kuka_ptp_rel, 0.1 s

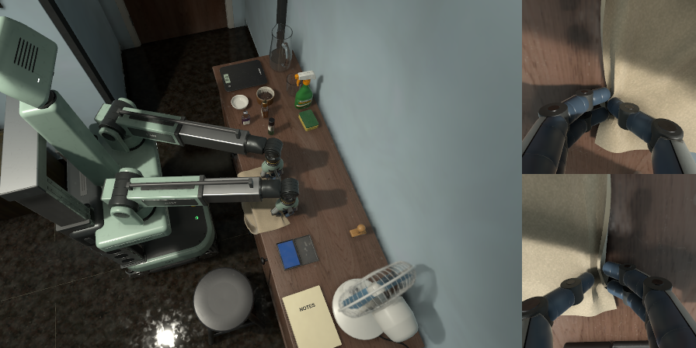R joints 17 96 179 0 -96 -17, 619 -342 818, -1 0 -100, 100 1 -1, 11, tips 0 -25 145, 12 2 147, -12 5 147. L joints -31 95 240 0 -95 31, 613 -169 819, 0 0 -100, -100 0 0, 0, tips 0 7 145, 12 -7 147, -12 -7 145. Torso joints 492. Camera 397 -777 2134, 12 43 -89, 96 -27 0

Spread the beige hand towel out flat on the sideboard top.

R: GRIP(3.2)
R: SET_thumb({thumb_x 0.0, thumb_y 7.6, thumb_z -1.5})
R: SET_index({index_x 0.0, index_y -4.7, index_z -2.7})
R: SET_middle({middle_x 0.0, middle_y -1.3, middle_z -1.9})
